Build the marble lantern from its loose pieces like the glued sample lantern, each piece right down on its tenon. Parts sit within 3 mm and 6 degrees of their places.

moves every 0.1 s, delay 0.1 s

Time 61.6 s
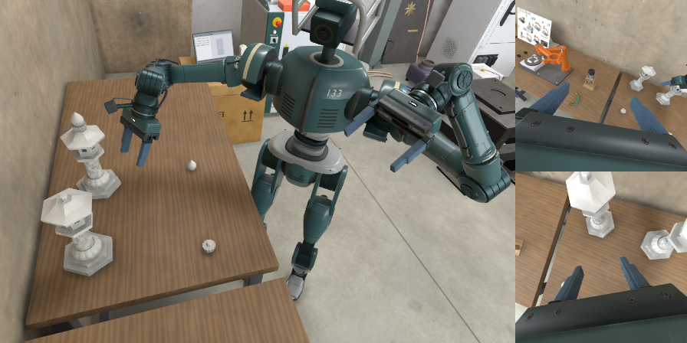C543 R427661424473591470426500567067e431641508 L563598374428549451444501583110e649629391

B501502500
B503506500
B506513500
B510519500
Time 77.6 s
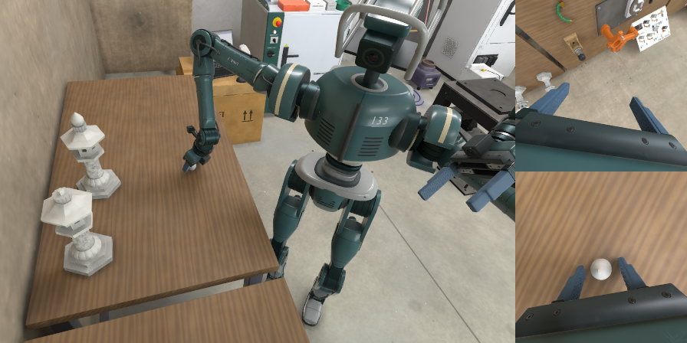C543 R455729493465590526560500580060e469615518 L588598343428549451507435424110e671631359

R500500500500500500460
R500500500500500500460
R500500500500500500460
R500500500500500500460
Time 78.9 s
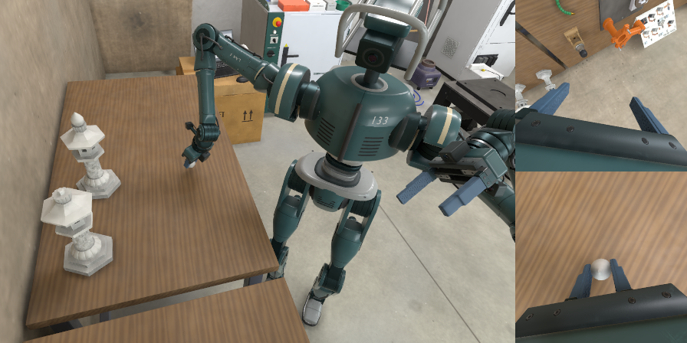C543 R455720487465590525557500582033e471612520 L577603344424546453507435425110e667634357

R499471454500487500500 L450523503498509511500
R499472452500485500500 L450523503497509512500
R500473452500484500500 L449524504497510513500
R500473452500484501500 L449523504497511514500
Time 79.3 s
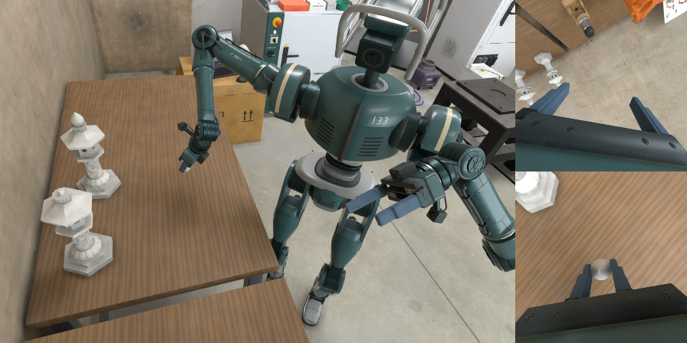C543 R454707466460590517539499592033e470614519 L555614346412531463508434426110e657647356

R500472452500483501500 L450522503497511515500
R500472452500482500500 L451523504497511515500e477537512
R500472452500482500500 L452523504497512515500e477532513
R500472452500482500500 L452523504497512515500e476527512
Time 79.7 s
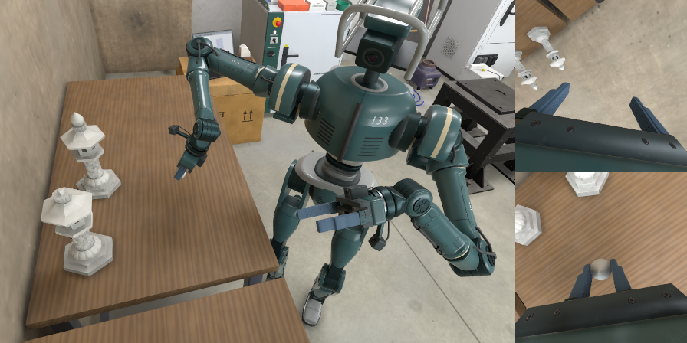C543 R453694445457590506513499599033e465621513 L533623349403509479510433426110e646664360

R500473453499482500500 L452523504497511515500e477517508
R500477461499485500500 L460519504497509512500
R501481468500488500500 L468515503498507510500
R501483471500489501500 L471513504498507509500e492475485
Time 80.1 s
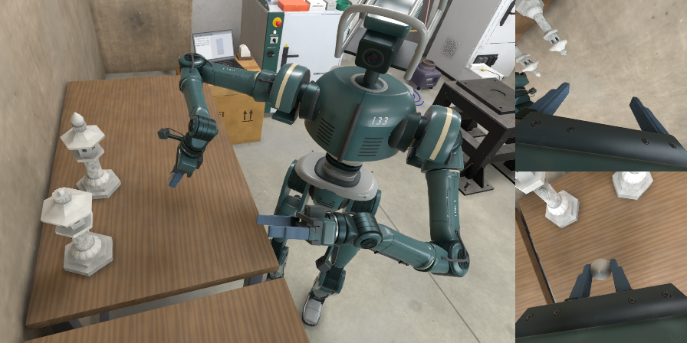C543 R453683426458590495488499599033e460630503 L514632352401488495512433426110e636672364

R500485475500490501500 L474511502499505507500e497451473
R500488480500492500500 L482510496499503505500e496442475
R501490483499493500500 L486509496499502504500e490452483
R501490484499494500500 L486508499499503504500e484472492
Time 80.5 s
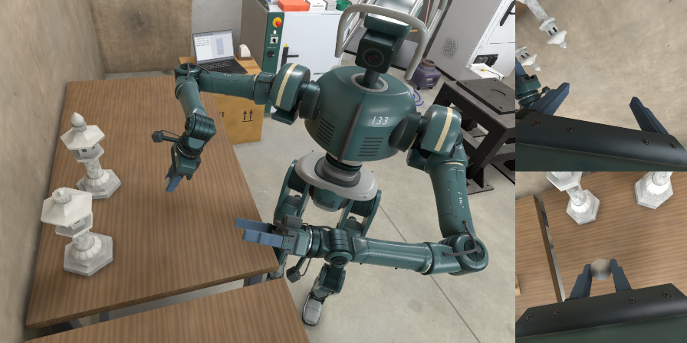C543 R453677416458590490474499597033e458635495 L503637353402478502513434426110e632655355

R500490483500494500500e498502486 L484507501499503504500e480487498
R500489480500493500500 L481509502499504504500e476493501
R501482470500489500500 L470515502498505506500
R501475458500485500500 L460520503498506508500
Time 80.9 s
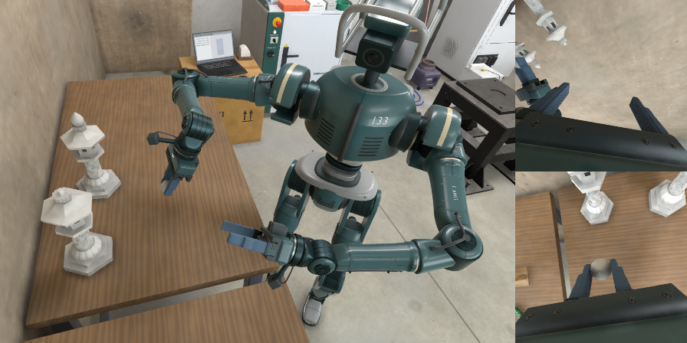C543 R453672407460590485463499593033e456636488 L495641354405471508514434426110e624646354

R501472452500483500500 L459521503499505506500
R502472452499484500500 L465519502500503503500
R502471453499485501500 L476512501500501502500
R502471453499486501500 L486507501
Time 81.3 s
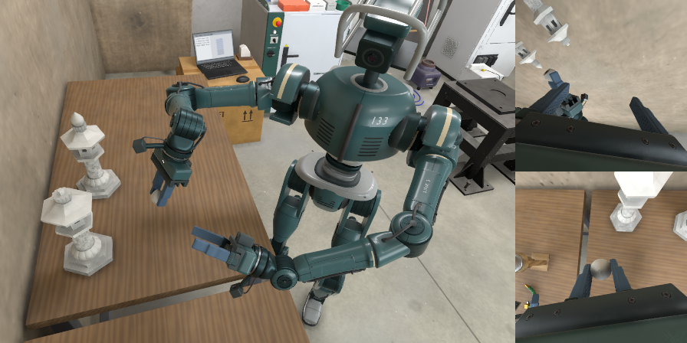C543 R452660386466591476441500581033e456638470 L478650356408463515514434426110e601648362

R502472453499488500500 L493505500
R502472454499489500500 L496503499500499499500
R501475460500493501500
R500480468 L500500500
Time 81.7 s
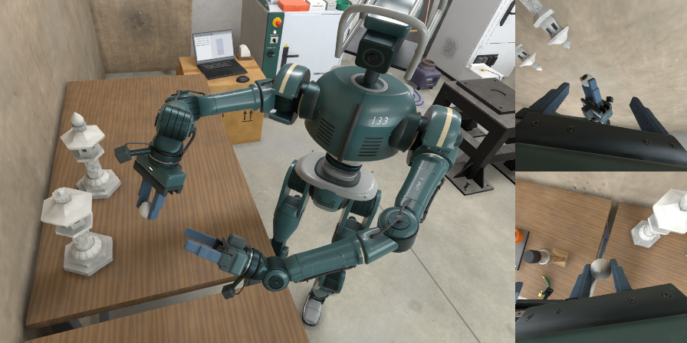C543 R452647365471591470428500569033e460634450 L475652356408463514515434426110e595649366

R500486478
R500492486
R500496493
R499498497
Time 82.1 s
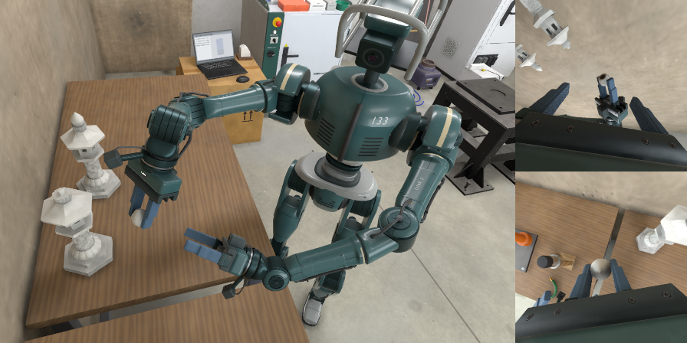C543 R452642357470591470427499569033e465629439 L475652356408464514515434426110e595649366

hold
R500500500
hold
hold
R497492502
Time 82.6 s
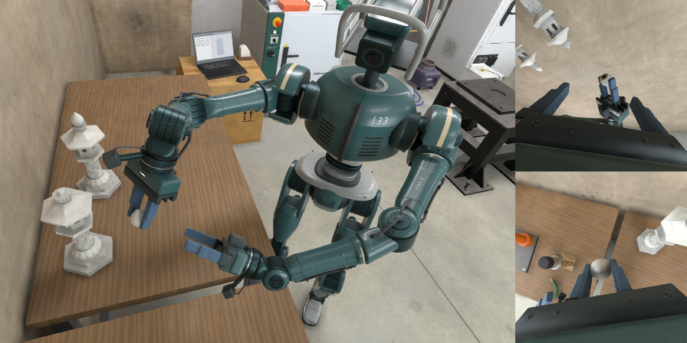C543 R452642356470590469427499569033e465628438 L475652356408464514515434426110e595649366

R492485504500501500500
R483489509500502500500
R472499514500503500500
R461507519500505500500
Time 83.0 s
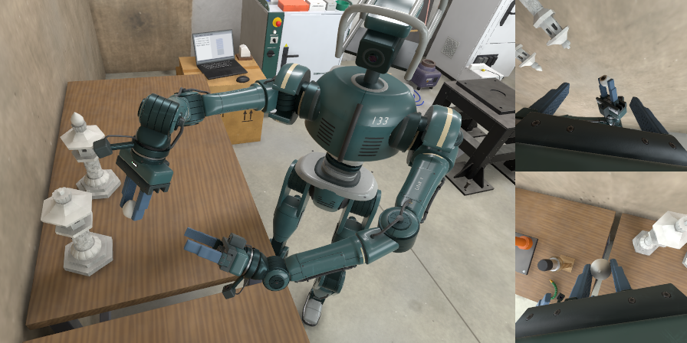C543 R446638359470590470429499570033e464626439 L476652356408464514515434426110e595649366

R456512522500507500500
R454513523500508500500
R453513523500508501500
R453514524500508501500
